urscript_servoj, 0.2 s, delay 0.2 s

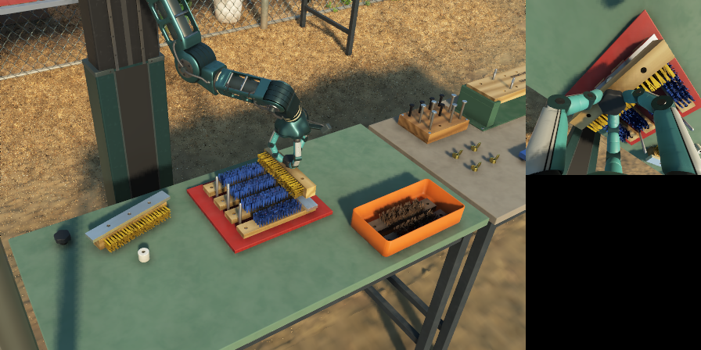R joints -21 24 71 39 -89 100, 467 221 126, -1 -1 -100, 21 -98 1, 32, tips 0 -27 151, 20 12 151, -20 11 151. Torso joints 834. Base. Camera 1438 -613 1044, -63 48 -61, 58 81 4
servoj([-0.3648, 0.4104, 1.2463, 0.6848, -1.5474, 1.7488])
rq_move(200)
set_thumb([0.000, -0.027, 0.151])
set_index([0.020, 0.012, 0.151])
set_middle([-0.020, 0.011, 0.151])
set_torso([0.834])
set_base([0.000, 0.000, 0.0000])

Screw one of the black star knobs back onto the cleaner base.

servoj([-0.4543, 0.2542, 1.4890, 0.3094, -1.1196, 2.6529])
rq_move(223)
set_thumb([0.000, -0.025, 0.150])
set_index([0.017, 0.010, 0.150])
set_middle([-0.017, 0.010, 0.149])
set_base([0.000, 0.000, -0.0001])
